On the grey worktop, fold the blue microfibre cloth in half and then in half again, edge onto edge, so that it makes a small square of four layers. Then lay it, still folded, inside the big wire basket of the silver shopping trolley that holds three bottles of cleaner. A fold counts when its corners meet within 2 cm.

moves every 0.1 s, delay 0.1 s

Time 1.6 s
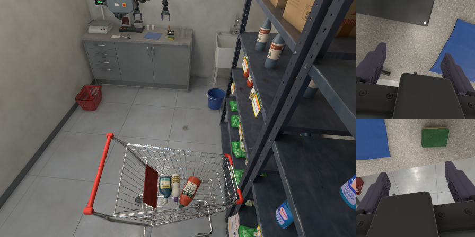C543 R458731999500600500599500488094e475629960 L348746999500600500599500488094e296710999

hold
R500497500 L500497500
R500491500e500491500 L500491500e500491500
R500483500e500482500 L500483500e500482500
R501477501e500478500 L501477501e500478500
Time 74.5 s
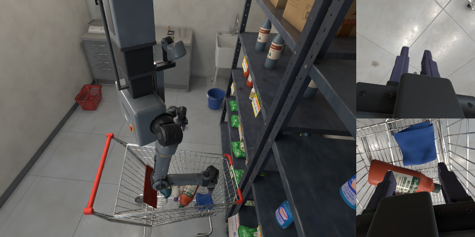C543 R555833428501600500503500400072e473759402 L508815552500600500407500463024e432761512

hold
hold
hold
R500499500 L500499500
R500495500e501495499 L500494500e500494500
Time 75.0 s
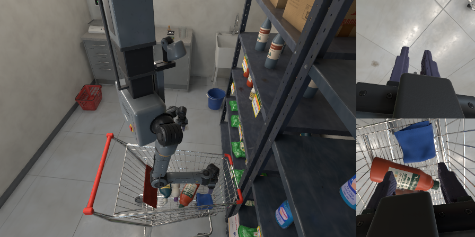C543 R555830428500600500503500400072e472759405 L508815552500600500407500463024e432761512

R500488500e502487498 L500488500e500487500
R500482500e501481499 L500482500e500481501
R500477500e499479502 L500477500e501479499
R500473500e498479505 L500473500e502479496
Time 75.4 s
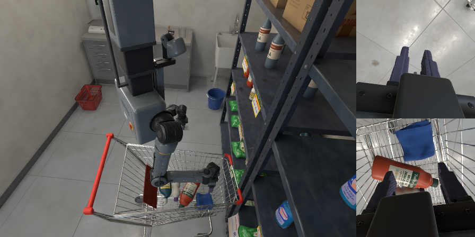C543 R555825427500600500503500400072e472754405 L508810552500600500407500463024e432756512

R500476500e499480503 L500476500e501479497
R500480501e500480500 L500479500e500480500
R500481500e500480500 L500481500e500480501
R500480500e500480500 L500480500e500480500
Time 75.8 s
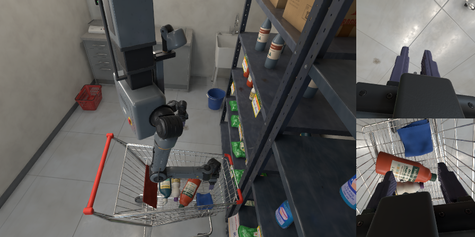C543 R555813428500600500503500400072e472743406 L508798552500600500407500463024e433744511

R500480500e500480500 L500480500e500480500
R500480500e500480499 L500480500e500480500
R500481500e500480499 L500481500e500480501
R500481500e500480499 L500481500e500480501
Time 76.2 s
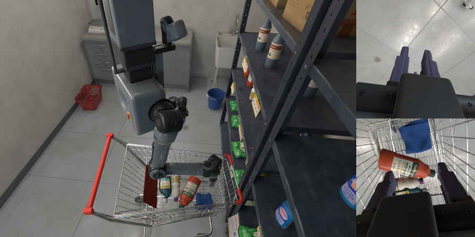C543 R555805428500600500503500400072e472736406 L508790552500600500407500463024e433738511

R500480500e500480500 L500480500e500480500
R500480500e500480500 L500480500e500480500
R500482500e501480499 L500482500e499480501
R500486500e502480495 L500486500e497480505
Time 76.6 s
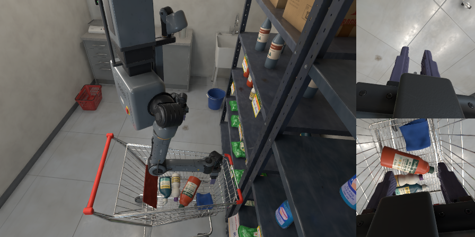C543 R555797428500600500503500400072e472727406 L508781552500600500407500463024e433729511

R500492500e502487495 L500492500e498487504
Re501496498
hold
hold
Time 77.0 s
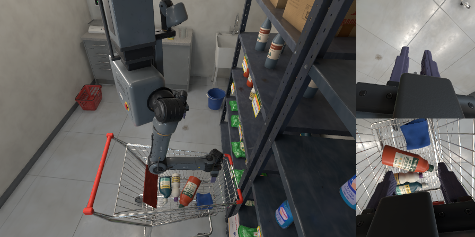C543 R555793427500600500503500400072e472722404 L508778552500600500407500463024e432723512

hold
L500500500
hold
hold
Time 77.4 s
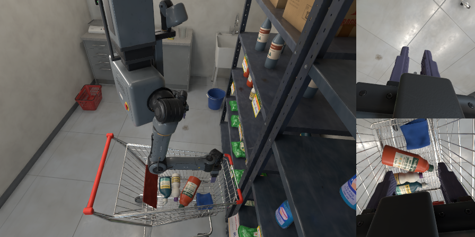C543 R555793428500600500503500400072e472722405 L508777552500600500407500463024e432723512

hold
hold
hold
hold
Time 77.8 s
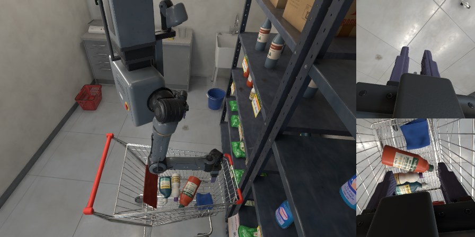C543 R555793428500600500503500400072e472722405 L508777552500600500407500463024e432723512

done
